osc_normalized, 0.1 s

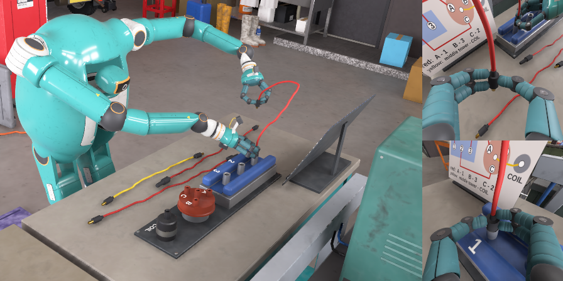R 622 242 109, 72 56 -40, 64 -76 10, 13, tips 0 -16 130, 12 11 130, -12 15 132. L 482 475 175, 63 -44 -64, -67 -73 -16, 11, tips 0 16 130, 12 -13 130, -12 -12 131. Base. Camera 1305 -1166 922, -47 76 -45, 82 57 10

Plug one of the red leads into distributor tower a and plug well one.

[0.000, 0.000, 0.000, 0.000, 0.000, 0.000, 0.66, 0.000, -0.050, 0.013, 0.000, 0.050, 0.013, 0.000, 0.050, 0.012, 0.000, 0.000, 0.000, 0.000, 0.000, 0.000, 1.00, 0.000, 0.000, 0.000, 0.000, 0.000, 0.000, 0.000, 0.000, 0.000, 0.000, 0.000, 0.000]
